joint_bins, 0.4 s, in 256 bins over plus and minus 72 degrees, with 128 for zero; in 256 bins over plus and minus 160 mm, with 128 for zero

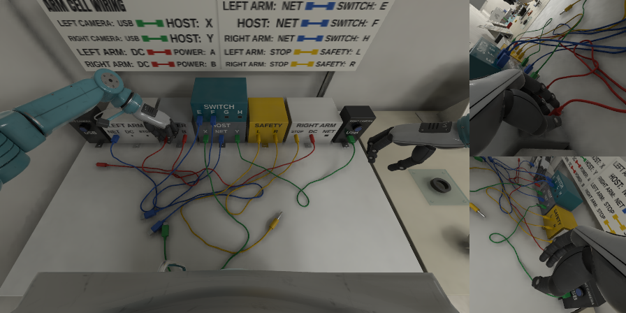R joints 83 96 -85 121 106 -50 -33, 371 -359 173, 0 0 -100, 64 77 0, 28, tips 16 25 124, 24 68 125, 7 69 125. L joints 72 39 -77 60 112 -70 -85, 543 238 56, 5 0 -100, 7 100 0, 11, tips 16 -33 125, 27 -58 126, 4 -59 126. Torso joints 351. Base. Head 0 55. Camera 126 0 546, 57 0 -82, 0 -100 0

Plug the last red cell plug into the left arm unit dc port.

128 128 128 128 128 128 128 73 128 128 128 128 128 128 128 128 128 127 158 129 178 119 146 172 68 128 135 128 127 120 128 129 120 128 128 128 128 128 128 128
